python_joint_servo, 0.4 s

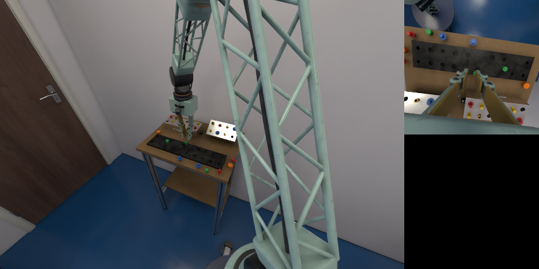R joints -2 28 113 -1 38 48, 708 26 983, 2 -1 -100, 71 71 0, 24. Torso joints 82. Base. Head -21 39. Camera 60 179 1523, 72 -28 -63, -36 -93 0
arm.servo_j([-0.044, 0.491, 1.980, -0.018, 0.656, 0.844])
arm.gripper.move(0.024)
torso.move(0.082)
base.move(0.000, 0.000, 0.000)
head.move(-0.367, 0.682)

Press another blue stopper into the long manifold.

arm.servo_j([-0.121, 0.460, 2.100, -0.004, 0.580, 0.910])
head.move(-0.365, 0.683)
